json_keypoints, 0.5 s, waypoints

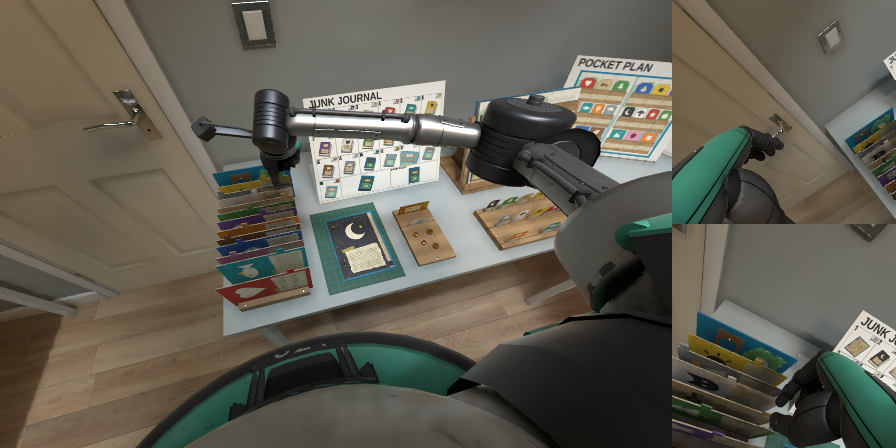R 497 15 180, -6 11 -99, 99 -14 -7, 0, tips 15 36 125, 16 57 126, 6 44 74, -10 41 66, -21 39 59. L 407 274 507, 0 0 -100, -100 0 0, 96, tips 15 12 123, 21 -106 124, 4 -106 125, -13 -107 122, -28 -104 102. Base. Head -14 54. Camera 83 -18 578, 54 -14 -83, -25 -97 1
{"right": {"points": [504.4, 1.4, 298.9, 487.4, 16.4, 180.6, 507.2, 13.5, 179.1], "thumb": [14.6, 35.9, 124.8], "index": [16.0, 57.5, 125.5], "middle": [6.4, 43.5, 73.9], "ring": [-9.7, 40.6, 65.9], "little": [-21.4, 38.8, 59.4]}, "left": {"points": [406.9, 273.9, 626.8, 348.6, 274.1, 507.0, 464.6, 274.1, 506.7], "thumb": [15.1, 12.0, 123.1], "index": [21.1, -105.7, 124.2], "middle": [4.0, -106.2, 125.3], "ring": [-12.5, -106.9, 121.5], "little": [-28.1, -104.4, 102.2]}, "base": [0.0, 0.0, 0.000], "head": [-0.249, 0.947]}

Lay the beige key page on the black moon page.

{"right": {"points": [495.2, 54.4, 263.6, 493.3, 54.7, 143.2, 513.3, 54.7, 144.5], "thumb": [14.7, 36.4, 123.9], "index": [15.9, 56.9, 125.5], "middle": [6.4, 43.4, 73.7], "ring": [-9.7, 40.5, 65.5], "little": [-21.2, 38.8, 59.4]}, "left": {"points": [405.9, 273.7, 627.3, 347.8, 273.7, 507.4, 463.8, 273.8, 507.3]}, "base": [0.2, -0.2, 0.000], "head": [-0.249, 0.944]}
